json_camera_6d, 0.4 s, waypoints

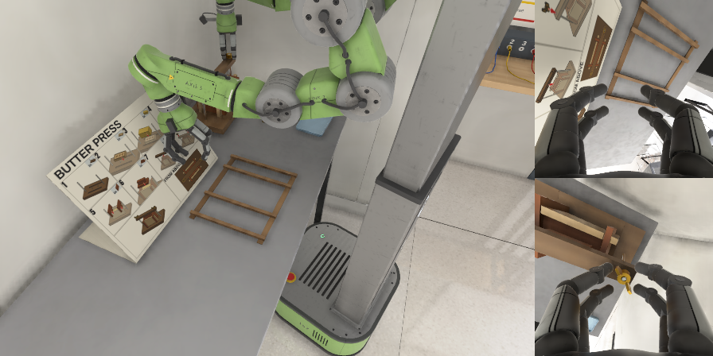R -140 -457 1300, 0 68 74, -7 -74 67, 29, tips 19 -22 146, 18 23 146, -18 22 146, -18 -24 146. L -196 -65 954, 25 73 64, 97 -16 -20, 46, tips 18 30 146, 18 -31 147, -18 -31 146, -18 31 146. Base. Camera 819, 0 -68 -74
{"right": {"position": [-0.140, -0.457, 1.300], "rotation": [-0.998, 0.048, -0.047, -0.067, -0.735, 0.674], "gripper": 0.029, "thumb": [0.019, -0.022, 0.146], "index": [0.018, 0.023, 0.146], "middle": [-0.018, 0.022, 0.146], "ring": [-0.018, -0.024, 0.146]}, "left": {"position": [-0.196, -0.065, 0.954], "rotation": [0.045, -0.667, 0.744, 0.967, -0.159, -0.201], "gripper": 0.046, "thumb": [0.018, 0.030, 0.146], "index": [0.018, -0.031, 0.147], "middle": [-0.018, -0.031, 0.146], "ring": [-0.018, 0.031, 0.146]}, "base": [0.000, 0.000, 0.000]}

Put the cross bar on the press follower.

{"right": {"position": [-0.140, -0.457, 1.301], "rotation": [-0.998, 0.048, -0.046, -0.066, -0.735, 0.674], "gripper": 0.017, "thumb": [0.019, -0.016, 0.146], "index": [0.018, 0.017, 0.146], "middle": [-0.018, 0.014, 0.146], "ring": [-0.018, -0.018, 0.146]}, "left": {"position": [-0.196, -0.065, 0.954], "rotation": [0.045, -0.667, 0.744, 0.966, -0.159, -0.201], "gripper": 0.046, "thumb": [0.018, 0.031, 0.146], "index": [0.018, -0.032, 0.146], "middle": [-0.018, -0.031, 0.146], "ring": [-0.018, 0.031, 0.146]}, "base": [0.000, 0.000, 0.000]}
